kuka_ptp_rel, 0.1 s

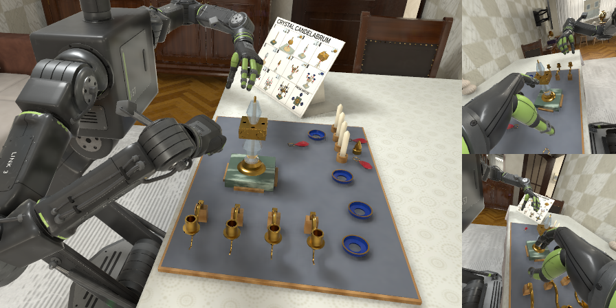R joints -3 65 16 131 122 -71 -19, 275 -193 208, -21 48 -85, 47 81 34, 52, tips 15 13 124, 24 80 126, 6 81 125, -10 40 66, -21 39 60. L joints 68 86 -69 127 136 -45 -30, 320 173 208, -17 -50 -85, -54 77 -34, 96, tips 15 12 123, 24 -106 124, 6 -106 125, -10 -41 66, -21 -39 60. Torso joints 355. Base. Camera 436 -823 616, -11 83 -54, 99 14 1

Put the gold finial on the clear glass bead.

R: PTP_REL {A1 -0.04, A2 0.28, A3 1.51, A4 0.62, A5 0.77, A6 -0.32, A7 0.98}
R: GRIP(52.6)
L: PTP_REL {A1 0.77, A2 0.62, A3 0.67, A4 0.71, A5 0.29, A6 -0.46, A7 0.96}
SET_base({forward 15.3, left -0.9, turn_left -0.08})
